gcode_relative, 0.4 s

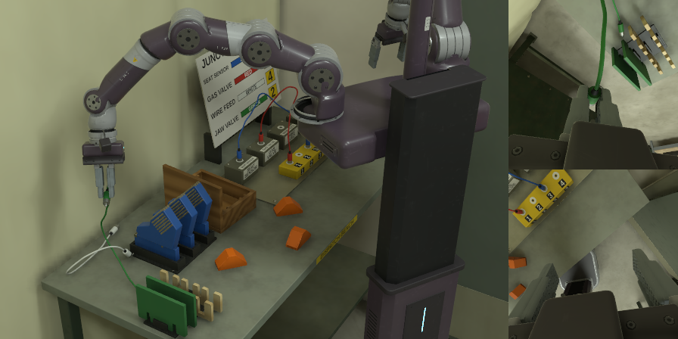R 390 -258 398, 21 0 -98, 0 -100 0, 94. L 203 691 314, -31 13 -94, -40 -92 0, 15. Base. Camera -1424 1127 1381, 76 -39 -52, -46 -89 0

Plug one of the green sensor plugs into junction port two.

T2 G91 G1 X1.6 Y-10.7 Z32.4 A-4.4 B-10.1 C9.1 S0.0
